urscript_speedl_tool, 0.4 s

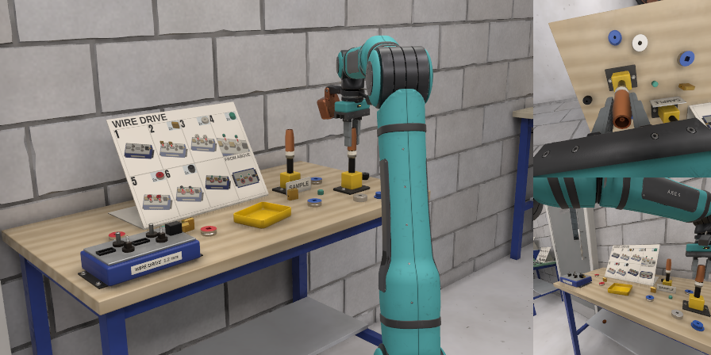R 242 368 1777, 0 100 -1, -71 -1 -70, 26. Camera 517, -1 26 97, 100 3 0

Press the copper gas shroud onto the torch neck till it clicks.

speedl(in_tool([0.001, -0.001, 0.022, 0.00, 0.00, 0.00]), a=5)
rq_move(255)
